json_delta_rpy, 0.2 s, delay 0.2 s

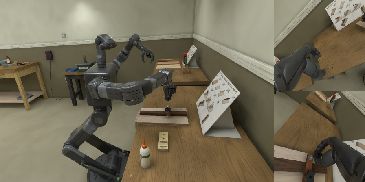R 472 -101 985, 1 0 -100, 40 92 0, 25, tips 15 26 124, 24 64 125, 6 69 125, -10 42 56, -22 42 51. L 348 311 1162, 0 0 -100, -100 7 0, 49, tips 15 -15 125, 23 -79 125, 6 -79 125, -10 -40 66, -21 -39 60. Base. Camera 339 -1164 1466, -7 93 -37, 100 4 -7

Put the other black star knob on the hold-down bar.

{"right": {"position": {"x": 0.1, "y": 0.0, "z": -5.3}, "grip": 0.11}, "left": {"position": {"x": 0.4, "y": 0.3, "z": -0.2}}}
